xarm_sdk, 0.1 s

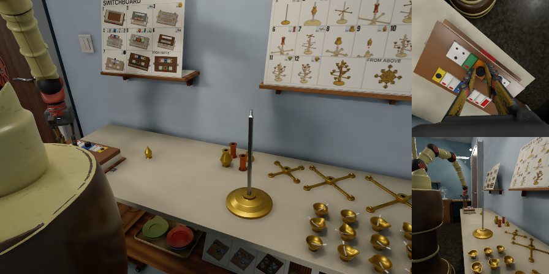R 515 350 81, -1 0 -100, -50 87 0, 24. Base. Camera -246 -476 593, 85 28 -45, 28 -96 -5
arm.set_servo_cartesian([514.5, 350.1, 80.9, 179.7, -0.2, -150.3])
arm.set_gripper_position(156)
base.move(0.0, 0.0, 0.0)

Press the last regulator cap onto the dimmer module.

arm.set_servo_cartesian([513.6, 348.8, 71.2, 179.8, -0.2, -150.3])
arm.set_gripper_position(97)
base.move(0.1, 0.0, 0.0)
